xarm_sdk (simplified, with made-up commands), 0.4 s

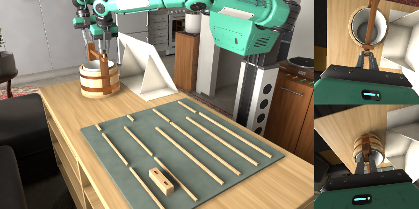R 772 -304 236, -3 31 -95, -99 -12 0, 15. L 747 -88 239, 3 -30 -95, -99 -11 1, 15. Base. Camera 996 1038 541, -37 -81 -45, -91 41 0
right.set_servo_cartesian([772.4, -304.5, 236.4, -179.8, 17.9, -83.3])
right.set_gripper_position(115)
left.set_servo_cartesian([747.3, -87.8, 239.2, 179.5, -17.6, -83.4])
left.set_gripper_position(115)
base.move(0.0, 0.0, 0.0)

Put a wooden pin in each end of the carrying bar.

right.set_servo_cartesian([772.7, -304.0, 227.8, -179.6, 17.4, -83.6])
right.set_gripper_position(0)
left.set_servo_cartesian([748.6, -87.4, 229.5, 179.5, -17.5, -83.4])
left.set_gripper_position(2)
base.move(0.0, 0.1, 0.0)
